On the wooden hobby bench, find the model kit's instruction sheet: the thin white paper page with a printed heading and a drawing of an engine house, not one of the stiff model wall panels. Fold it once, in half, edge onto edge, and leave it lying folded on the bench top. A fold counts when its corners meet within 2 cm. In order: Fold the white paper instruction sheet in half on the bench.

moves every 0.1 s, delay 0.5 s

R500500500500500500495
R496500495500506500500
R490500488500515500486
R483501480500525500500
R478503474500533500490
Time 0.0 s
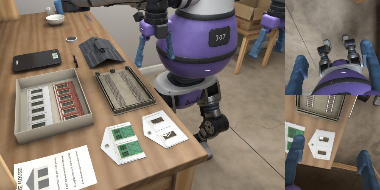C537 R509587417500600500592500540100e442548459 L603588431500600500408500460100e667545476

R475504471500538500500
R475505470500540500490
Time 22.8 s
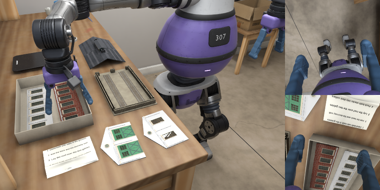C537 R447605383500600500408500461100e440554462 L603588431500600500408500460100e667545476

hold
hold
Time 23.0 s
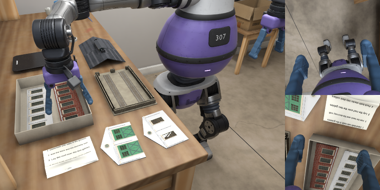C537 R447605383500600500408500461100e440554462 L603588431500600500408500460100e667545476

done
